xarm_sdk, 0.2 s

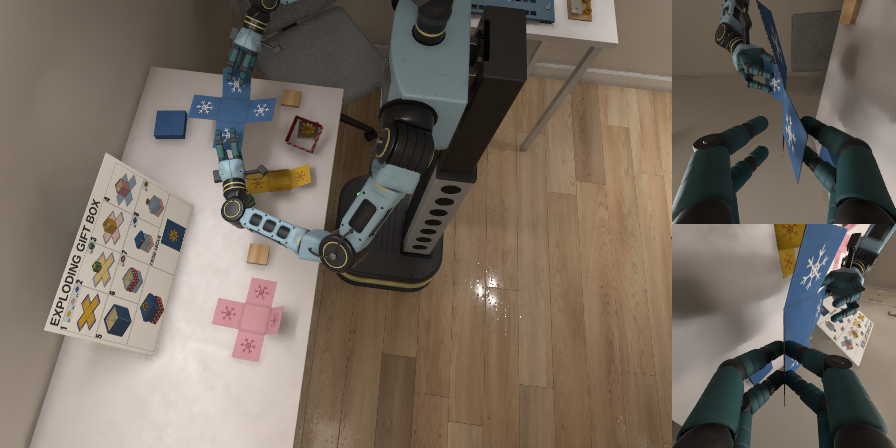R 522 -82 975, 28 74 -61, -2 64 77, 0, tips 19 -5 130, 19 6 130, -19 6 130, -19 -5 130. L 517 92 944, 32 -95 0, 0 0 -100, 32, tips 19 24 131, 19 -24 131, -19 -25 131, -19 24 131. Base. Camera 165 760 2118, 3 -37 -93, -99 -13 2
right.set_servo_cartesian([522.3, -81.6, 974.7, 128.5, 11.2, 168.0])
right.set_gripper_position(0)
right.move_thumb(18.7, -5.3, 129.8)
right.move_index(18.6, 5.8, 130.1)
right.move_middle(-18.6, 5.9, 130.0)
right.move_ring(-18.6, -5.2, 130.2)
left.set_servo_cartesian([516.6, 91.5, 943.8, -89.8, 0.0, -161.3])
left.set_gripper_position(241)
left.move_thumb(18.9, 23.7, 131.1)
left.move_index(18.6, -24.1, 130.8)
left.move_middle(-18.6, -25.2, 130.7)
left.move_ring(-18.6, 24.3, 131.0)
base.move(0.0, 0.0, 0.0)

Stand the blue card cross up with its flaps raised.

right.set_servo_cartesian([522.3, -81.5, 974.7, 128.5, 11.2, 168.0])
right.move_thumb(18.7, 6.8, 123.8)
right.move_index(18.6, -15.9, 116.3)
right.move_middle(-18.6, -16.3, 116.8)
right.move_ring(-18.6, 16.6, 116.4)
left.set_gripper_position(182)
left.move_thumb(18.9, 18.8, 131.2)
left.move_index(18.6, -20.2, 130.8)
left.move_middle(-18.6, -21.3, 130.7)
left.move_ring(-18.6, 19.4, 131.0)
